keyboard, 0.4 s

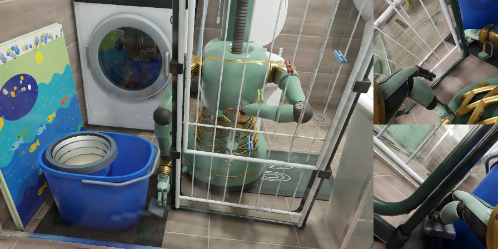R -45 839 873, 2 91 -42, -18 -41 -89, 0, tips 11 46 100, 17 35 102, 4 37 100. L 199 666 984, -3 93 35, 16 -34 92, 81, tips 13 10 103, 18 -89 104, 3 -89 105. Camera 895, 3 48 88, 100 -5 0

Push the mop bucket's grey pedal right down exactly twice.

R> a1 r12 L> a1
